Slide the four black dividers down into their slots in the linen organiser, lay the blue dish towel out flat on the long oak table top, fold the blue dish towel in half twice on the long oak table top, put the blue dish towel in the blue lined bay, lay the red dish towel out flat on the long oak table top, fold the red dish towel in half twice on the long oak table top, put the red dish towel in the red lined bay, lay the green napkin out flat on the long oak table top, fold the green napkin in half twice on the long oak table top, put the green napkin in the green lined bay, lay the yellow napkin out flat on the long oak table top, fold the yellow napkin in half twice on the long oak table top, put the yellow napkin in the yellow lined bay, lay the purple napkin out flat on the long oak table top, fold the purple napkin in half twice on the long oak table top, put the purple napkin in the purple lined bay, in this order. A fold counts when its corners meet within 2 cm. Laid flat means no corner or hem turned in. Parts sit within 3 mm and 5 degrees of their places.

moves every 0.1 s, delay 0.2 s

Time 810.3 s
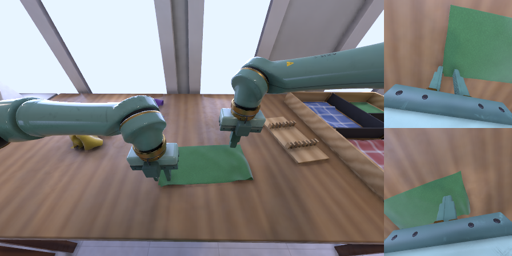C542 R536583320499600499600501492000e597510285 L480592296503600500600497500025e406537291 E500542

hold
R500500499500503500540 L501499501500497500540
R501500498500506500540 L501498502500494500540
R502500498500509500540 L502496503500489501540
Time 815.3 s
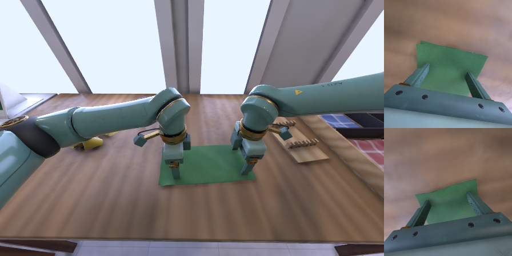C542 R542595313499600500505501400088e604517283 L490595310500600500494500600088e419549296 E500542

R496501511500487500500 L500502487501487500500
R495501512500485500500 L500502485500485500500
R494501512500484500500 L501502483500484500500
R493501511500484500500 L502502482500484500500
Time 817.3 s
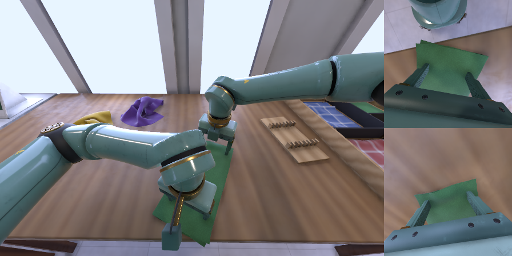C542 R521595325500600500591500459088e582517294 L500595277501600501408501540088e432555297 E500542

R482501492500484500500 L509502485500484500500e515501501
R482501491499484500500 L510503486500485500500e516502500
R483501490499486500500 L510502487500486500500e515502500
R487501492500489500500 L508502490500489500500e512500500
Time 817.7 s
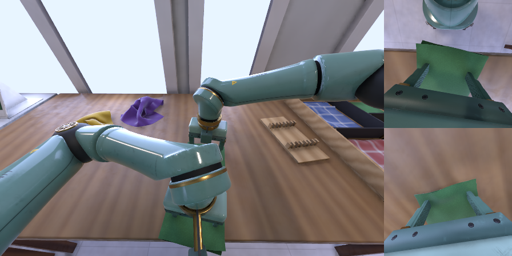C542 R513595323500600500598500482088e576517295 L504595271501600500401501517088e439555298 E500542

R492501495500493500500 L505502494500493500500e507499500
L503502497e503500500
L501502498499499500500
R500501499500499500500
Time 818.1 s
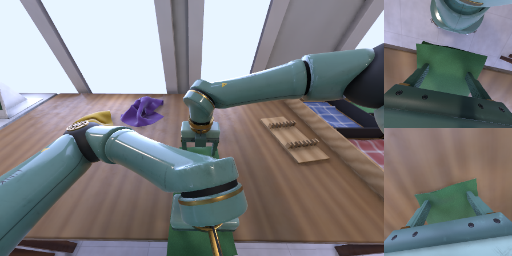C542 R508595320500600500600500498088e572516295 L508595267501600501400501501088e444555298 E500542

hold
hold
R500497499 L500499499
R499493499 L500494499
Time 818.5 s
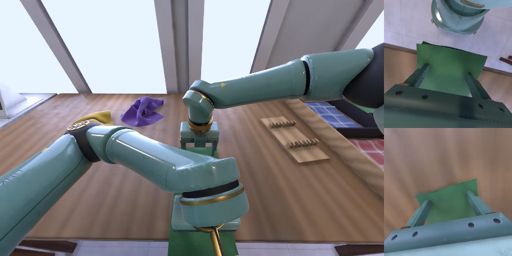C542 R508595320500600500600500500088e572516295 L508595267501600500400501500088e444555298 E500542

R499487499 L500488499
R499483499 L500484499
R500486499 L499487499
R500491499 L499490500
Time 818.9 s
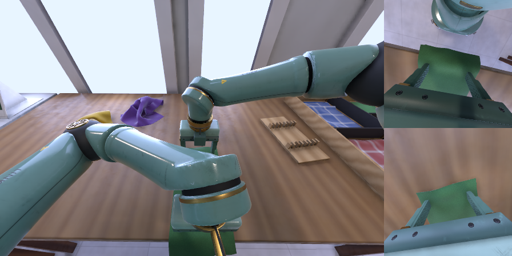C542 R508592320500600500600500500088e572515295 L508592266501600500400501500088e444553298 E500542

R500495500
hold
R500499499
hold
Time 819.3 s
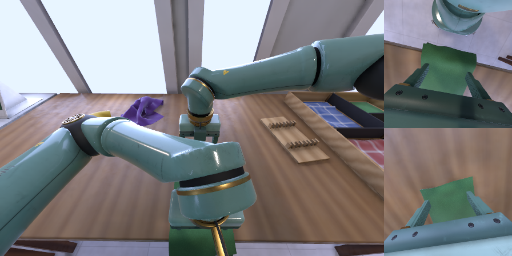C542 R508588320500600500600500500088e572512294 L508588267501600500400501500088e445550299 E500542

R500499499500500500460 L500499499500499500460
R502498500500503501500 L497497501501497500500
R504496500500506502500 L494495504501495499500
R507493500501510502500 L489492508501490498500
R511490501501515503500 L483490511501485497500
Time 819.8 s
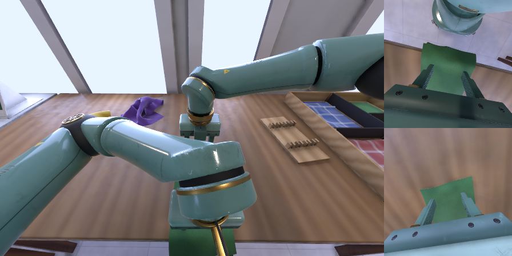C542 R508587320499600500600501498047e573512294 L507587267501600501400501498052e444550299 E500542

R513488501501517504500 L481489512501482496500
R514488501502518504500 L481488513502482496500
R513487501502518503500 L480488513502482497500e471491497
R513487501501518503500 L479488513502482497500
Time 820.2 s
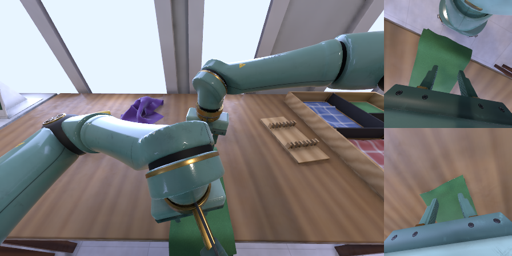C542 R512584320495600502597506478048e580511292 L501583271505600503403506478048e435550298 E500542

R513488501501518504500 L479488514501482497500
R512490501502518504500e516494491 L480488515501482496500
R510491501502518504500 L483490516502482496500
R507492501502518504500 L486493516503482497500
